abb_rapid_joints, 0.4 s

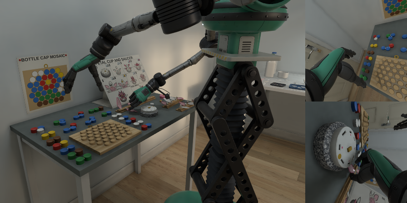R joints -23 30 -1 82 -77 21 37, 369 -357 29, 63 -30 -72, 44 90 1, 24, tips 15 20 124, 15 74 126, 6 43 74, -10 41 66, -22 39 60. L joints 70 22 -91 83 36 -66 74, 550 14 246, 0 0 -100, -100 0 0, 96, tips 15 12 123, 21 -106 124, 4 -106 125, -13 -107 122, -28 -104 102. Torso joints 434. Base. Camera 392 851 476, -11 -94 -32, -99 11 1
T_ROB_R: MoveAbsJ [-22.6,29.8,-1.1,82.2,-76.8,21.2,37.2], vmax, fine, tool0;
T_ROB_R: g_MoveTo 23.7;
T_ROB_R: Set_thumb [15.3,19.8,124.2];
T_ROB_R: Set_index [14.7,73.7,125.9];
T_ROB_R: Set_middle [6.2,43.4,74.0];
T_ROB_R: Set_ring [-9.8,40.6,65.8];
T_ROB_R: Set_little [-21.7,38.9,59.7];
T_ROB_L: MoveAbsJ [69.5,21.9,-90.6,83.1,35.8,-65.7,74.1], vmax, fine, tool0;
T_ROB_L: g_MoveTo 96.0;
T_ROB_L: Set_thumb [15.1,12.0,123.1];
T_ROB_L: Set_index [21.1,-105.7,124.2];
T_ROB_L: Set_middle [4.0,-106.2,125.3];
T_ROB_L: Set_ring [-12.5,-106.9,121.6];
T_ROB_L: Set_little [-28.1,-104.4,102.2];
Set_torso [433.6];
Set_base [0.0,0.0,0.0];

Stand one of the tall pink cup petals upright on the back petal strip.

T_ROB_R: MoveAbsJ [-19.7,28.7,-0.6,78.0,-75.2,24.7,33.2], vmax, fine, tool0;
T_ROB_R: Set_thumb [15.5,19.4,124.2];
T_ROB_R: Set_index [14.5,73.6,125.9];
T_ROB_R: Set_middle [6.1,43.5,74.0];
T_ROB_R: Set_ring [-9.9,40.7,65.8];
T_ROB_R: Set_little [-21.4,38.8,59.7];
Set_base [0.1,-0.2,0.0];
